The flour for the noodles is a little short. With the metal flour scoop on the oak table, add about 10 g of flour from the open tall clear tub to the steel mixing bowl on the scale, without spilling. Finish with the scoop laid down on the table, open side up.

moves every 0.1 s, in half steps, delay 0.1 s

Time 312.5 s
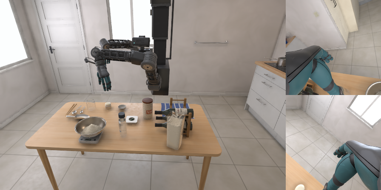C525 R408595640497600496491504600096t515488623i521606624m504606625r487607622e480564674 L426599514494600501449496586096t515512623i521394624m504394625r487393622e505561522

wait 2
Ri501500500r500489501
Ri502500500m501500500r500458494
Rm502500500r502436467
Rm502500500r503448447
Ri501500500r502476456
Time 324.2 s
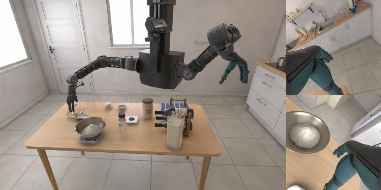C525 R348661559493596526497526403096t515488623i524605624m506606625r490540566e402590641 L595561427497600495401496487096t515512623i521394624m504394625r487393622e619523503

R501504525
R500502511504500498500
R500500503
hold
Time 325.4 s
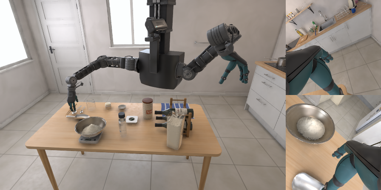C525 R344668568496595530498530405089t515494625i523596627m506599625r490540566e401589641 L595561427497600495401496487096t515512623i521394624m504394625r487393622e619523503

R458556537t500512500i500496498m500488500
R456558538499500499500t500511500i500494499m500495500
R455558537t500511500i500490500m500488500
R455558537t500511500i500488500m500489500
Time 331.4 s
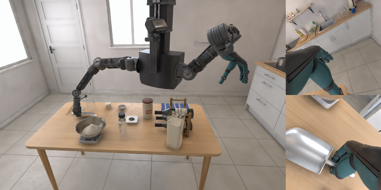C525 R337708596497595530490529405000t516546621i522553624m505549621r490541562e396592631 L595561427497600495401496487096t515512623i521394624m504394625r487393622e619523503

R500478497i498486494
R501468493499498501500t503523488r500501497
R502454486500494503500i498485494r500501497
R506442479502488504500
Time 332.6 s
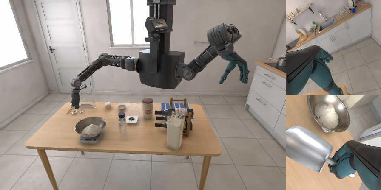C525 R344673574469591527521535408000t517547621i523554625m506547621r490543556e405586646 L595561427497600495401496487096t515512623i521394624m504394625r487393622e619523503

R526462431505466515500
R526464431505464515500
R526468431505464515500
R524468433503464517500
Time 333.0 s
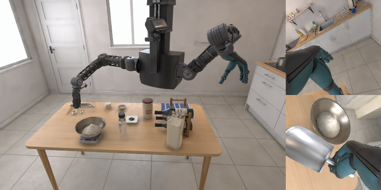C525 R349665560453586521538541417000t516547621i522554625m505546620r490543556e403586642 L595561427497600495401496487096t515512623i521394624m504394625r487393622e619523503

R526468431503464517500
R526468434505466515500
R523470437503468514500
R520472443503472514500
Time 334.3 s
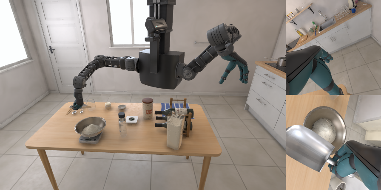C525 R357654536432574500559554440000t516548621i522555626m504546620r490543556e397587633 L595561427497600495401496487096t515512623i521394624m504394625r487393622e619523503

Rm501497498
hold
R499498499
Rt503523487m500496498
hold
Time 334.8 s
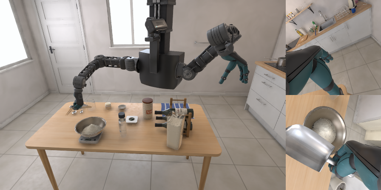C525 R357654536432574500559554440000t516548621i522555626m505546621r490543556e397587632 L595561427497600495401496487096t515512623i521394624m504394625r487393622e619523503

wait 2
R500494500 L500494500
R500484500e501484501 L500484500e500484500
R500470500i498483493e501470501 L500472500e500470500
R500460500e501458501 L500460500e500458500
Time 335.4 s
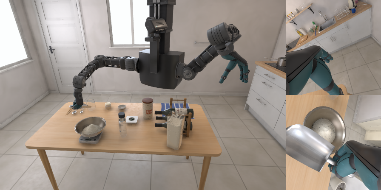C525 R357650536432574500559554440000t517548621i523554626m505546621r490543556e397584633 L595558427497600495401496487096t515512623i521394624m504394625r487393622e619520503

R500452500i497484493e501456501 L500452500e500456500
R500444500i495488495m500495497e501454501 L500444500e497452500
R500448500e501456501 L500450500e497454500
R500456500e501458501 L500456500e500456500
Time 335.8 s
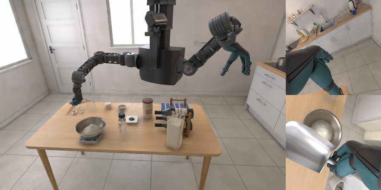C525 R357641536432574500559554440000t517549621i526553625m505546621r490543556e397575633 L595549427497600495401496487096t515512623i521394624m504394625r487393622e619511503

R501458501i495486495e500456500 L500458500e500458500
R500454500e500456500 L500456500e500456500
R500458500e500456500 L499458499e500456500
R500456500i495484493e500456500 L500458500e500456500
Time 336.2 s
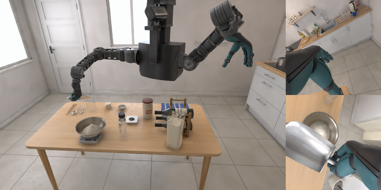C525 R357632536432574500559554440000t517549621i525554626m505546621r490543556e397566633 L595540427497600495401496487096t515512623i521394624m504394625r487393622e619502503

R500456500e500456500 L500456500e500456500
R500458500e500456500 L500458500e500458500
R500458500t503522488i495487494e500456500 L500458500e500458500
R500458500e500456500 L500458500e500458500
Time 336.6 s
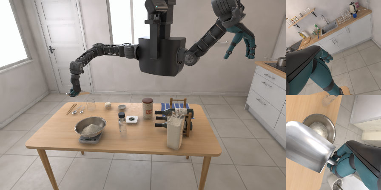C525 R357624536432574500559554440000t517549621i526553625m505546621r490543556e397557633 L595531427497600495401496487096t515512623i521394624m504394625r487393622e619493503

R500456500e500458500 L500458500e500458500
R500456500e500458500 L500458500e500458500
R500456500e500458500 L500458500e500458500
R500458500e500458500 L500458500e500458500
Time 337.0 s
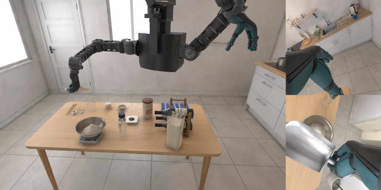C525 R357615536432574500559554440000t517549620i526553625m505546621r490543556e397548633 L595522427497600495401496487096t515512623i521394624m504394625r487393622e619484503

R500462500e500458500 L500460500e501458499
R500464500e500458500 L500464500e503458500
R500470500t504522488i495486494e499460499 L500472500e504462498
R500482500e499474499 L500484500e503476500
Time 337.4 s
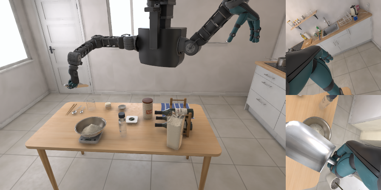C525 R357607536432574500559554440000t517549620i526553625m505546621r490543556e397540633 L595514427497600495401496487096t515512623i521394624m504394625r487393622e619476503

hold
hold
hold
hold
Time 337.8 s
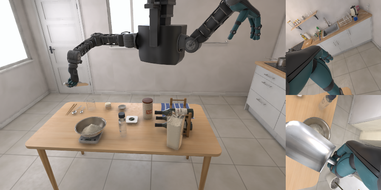C525 R357606536432574500559554440000t517549620i526553625m505546621r490543556e397538633 L595513427497600495401496487096t515512623i521394624m504394625r487393622e619475503

hold
B499500501
B498499507
B496498515
B493497525
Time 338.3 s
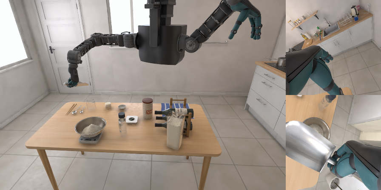C525 R357606534432574499560554441000t517549620i526553625m505546621r490543556e396538631 L598513429497600495401496486096t515512623i521394624m504394625r487393622e621475505

B490496533
Ri494485494 B488495542
B485494549
B482493557
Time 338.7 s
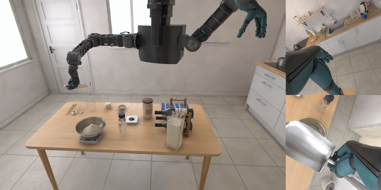C525 R364606520433574492566554448000t516550620i523555626m505546621r490543556e391538621 L614513443497600494403496475096t515512623i521394624m504394625r487393622e629475521

Rt505521488i497481491 B479493563
B477494570
Ri498480491 B475495575
B472495579
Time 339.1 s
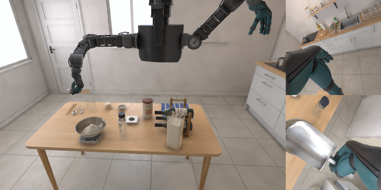C525 R380606498436574479575554462000t516550620i521556626m505545620r490543556e387538603 L640513471499600494410496456096t515512623i521394624m504394625r487393622e639475551

B470496582
Ri496483492 B469498585
Ri495484493 B468501587
B468503588
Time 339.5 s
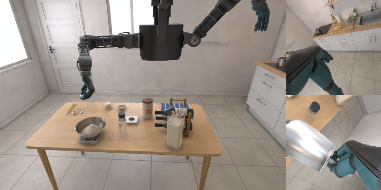C525 R407606478443574464582554481000t518550620i527552625m505545620r490543556e389538581 L667513513500600493423496436096t515512623i521394624m504394625r487393622e646475591

Ri493487494 B468504588
Ri494485493 B468505587
Ri495484493 B470508584
Rt504520489i496482492 B472510581
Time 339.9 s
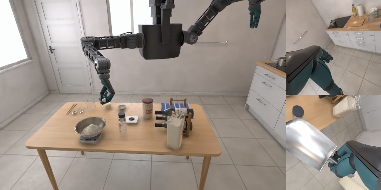C525 R442606464453574451584554501000t517550620i524555626m505545620r490543556e400538559 L685513563501600494441496419096t515512623i521394624m504394625r487393622e647475632

B475510577
Ri494483493 B477510573
Ri492487495m500495497 B479511568
Ri493486494 B482511562
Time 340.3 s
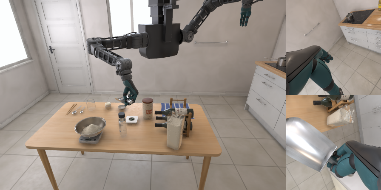C525 R477606459464574443582554519000t516551620i523555626m504545620r490543556e416538543 L694513606503600494459496409096t515512623i521394624m504394625r487393622e642475666

Ri497480491 B485510554
Rm501496498 B488508546
Rt506519489m502497498 B490507539
B493506531
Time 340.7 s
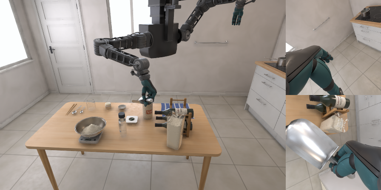C525 R503606460473574438578554531000t516551620i520556626m505545620r490543556e429538534 L696513638504600495473496404096t515512623i521394624m504394625r487393622e636475687

Rm501496498 B495505522
Rm500495497 B497503512
Rt504519489
hold
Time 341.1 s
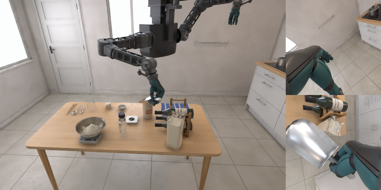C525 R509606460475574437577554533000t518550620i520556626m507545620r490543556e434538532 L696513644504600495476496403096t515512623i521394624m504394625r487393622e634475694

Rt503520489
hold
Rm499496498
hold
Rt503520489
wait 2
R504500498499506501500
R508500494496512502500
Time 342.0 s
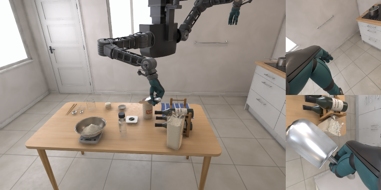C525 R509606460475574437577554533000t517550620i520556626m506545620r490543556e434538532 L696513644504600495476496403096t515512623i521394624m504394625r487393622e634475693

R517502491493520502500
R521502489490528502500
R525504491487534505500
R525502493487538505500
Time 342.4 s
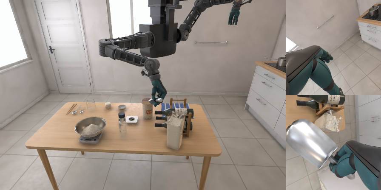C525 R512606458464570438581557517000t517550620i520556626m506545620r490543556e438539528 L696513644504600495476496403096t515512623i521394624m504394625r487393622e634475693

R527502495487538505500
R525502496487538505500
R527502500487538505500
R527500503487538505500
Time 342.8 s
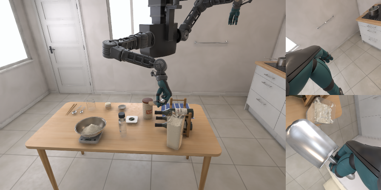C525 R516607458446563445579560490000t517550620i520556626m506545620r490543556e446541521 L696513644504600495476496403096t515512623i521394624m504394625r487393622e634475693

R527500506486538503500t502519490
R527502509486538503500
R529502513487536505500
R530502514487536505500e558506472
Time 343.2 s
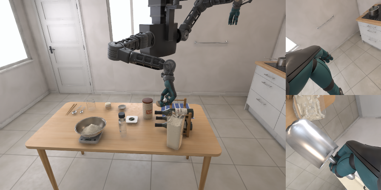C525 R521607460430557456572560464000t517550620i520556626m506544620r490543556e456543515 L696513644504600495476496403096t515512623i521394624m504394625r487393622e634475693

R530502517487538505500e563506474
R533502520487538505500e563508476
R536502523487536505500e563510479
R535504524487534505500
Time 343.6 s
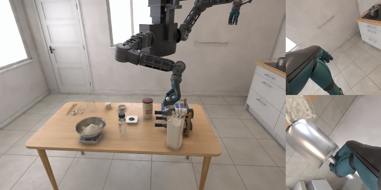C525 R527607464419551472557558442000t517550620i520556626m506544620r490543556e469545510 L696513644504600495476496403096t515512623i521394624m504394625r487393622e634475693

R532512524487530505500
R528522523486522506500
R522536520485512508500
R515544519485504508500
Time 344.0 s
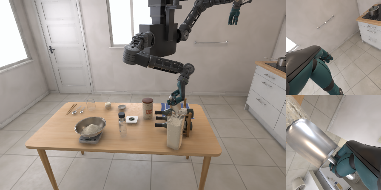C525 R533610470413546483542554427000t517550620i520556626m506544620r490543556e481549508 L696513644504600495476496403096t515512623i521394624m504394625r487393622e634475693

R511550518483502509500
R509552517483500509500i499478490
R512552517486498506500
R511546518490498505500
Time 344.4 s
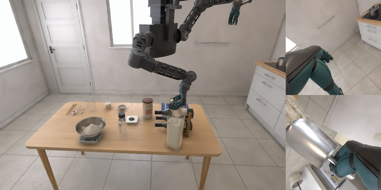C525 R536620473410538479538548421000t517550620i522556626m506545620r490543556e487555509 L696513644504600495476496403096t515512623i521394624m504394625r487393622e634475693

R511540518494500503500i496480491e527518503
R509538517m499495497e524514503
R510534515
R508534515t501519490
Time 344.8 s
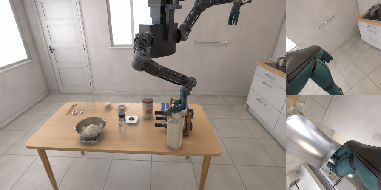C525 R537629477409535478537546419000t518550620i527552625m506544620r490543556e492558510 L696513644504600495476496403096t515512623i521394624m504394625r487393622e634475693

R509532514501500499500
R508530512503500497500
R506520508507498495500i492483492
R501510501512498492500i492482492
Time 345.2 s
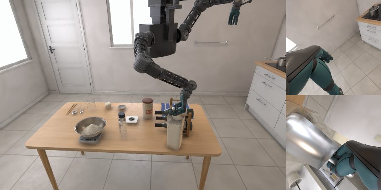C525 R539635479409536479537546419000t518550620i527552625m506544620r490543555e494561511 L696513644504600495476496403096t515512623i521394624m504394625r487393622e634475693

R494496489518500489500t502520489i492481491m499496498
R489488479521500486500
R483484471525500485500
R482486470529500483500i493479490m499497498
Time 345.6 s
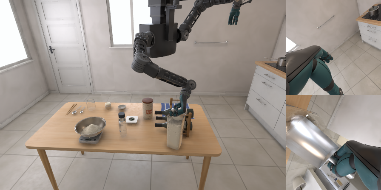C525 R538635477412545483541552425000t518550620i526553626m506544620r490543555e487559510 L696513644504600495476496403096t515512623i521394624m504394625r487393622e634475694

R480492468533500482500
R480498468535500480500t503520489
R482504470535500480500i493479490
R483508471536500479500
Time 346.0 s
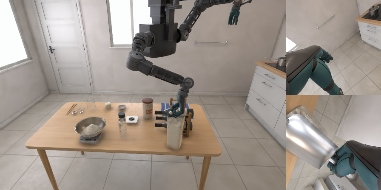C525 R534634471419558495549562439000t518550620i525553626m506544620r490543556e480556510 L696513644504600495476496403096t515512623i521394624m504394625r487393622e634475694

R485510475536502479500
R484510477535502480500
R486510479533500479500i494478489
R488508481533500479500
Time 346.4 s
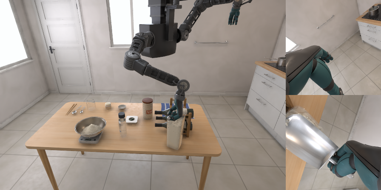C525 R531637466429569513559568457000t517550620i524553626m506543620r490543556e477556511 L696513644504600495476496403096t515512623i521394624m504394625r487393622e634475694

R491506483536500479500t504520489i494478489
R495502487536500479500m499498499
R498496493535500480500
R497490497535500480500e520502496
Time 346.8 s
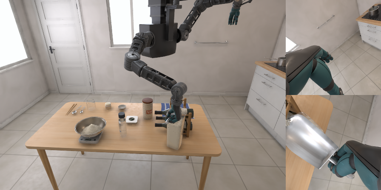C525 R530637464439574528568568472000t517550620i524553626m505543619r490543556e479558511 L696513644504600495476496403096t515512623i521394624m504394625r487393622e634475694

R500486503535500480500m500496498
R502482504535500480500t506520489
R506482508535500480500i494478489m500495497
R509484511535502480500m500494496
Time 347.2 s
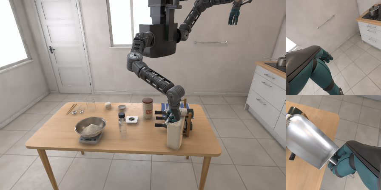C525 R531635465449572546577562488000t516550620i524553626m504543619r490543555e484559510 L696513644504600495476496403096t515512623i521394624m504394625r487393622e634475693

R509484514535502480500i494478489
R509484517532500483500t506521489i493477488m500497498
R508484515524500486500m499500500
R506488511517500491500
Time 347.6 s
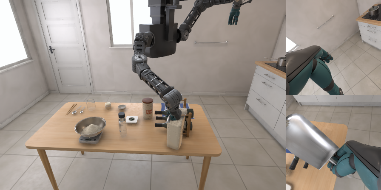C525 R533631469459566563585552501000t516550620i524553626m505542619r490543555e491562511 L696513644504600495476496403096t515512623i521394624m504394625r487393622e634475693

Rm500497498
Rm500494496
hold
Rt507521488m500498499
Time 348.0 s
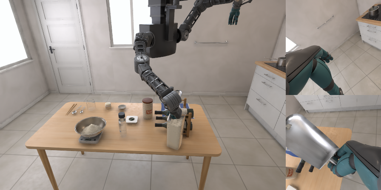C525 R533630470460564565586551503000t516550621i524553626m505542619r490543556e493562511 L696513644504600495476496403096t515512623i521394624m504394625r487393622e634475693

Rm500500501
hold
Rm500499500
hold
Rt507521488
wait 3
R504498493496496499500m500499500
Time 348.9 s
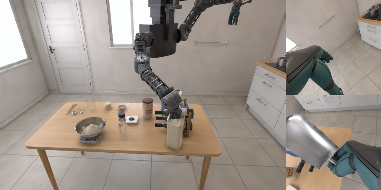C525 R534630470460564565586551503000t517550621i524553626m505542619r490543556e493562511 L696513644504600495476496403096t515512623i521394624m504394625r487393622e634475693

R508498486490492499500
R515494475482488499500m499500500
R517492470476484500500t507521488
R521488465472480498500m500499499
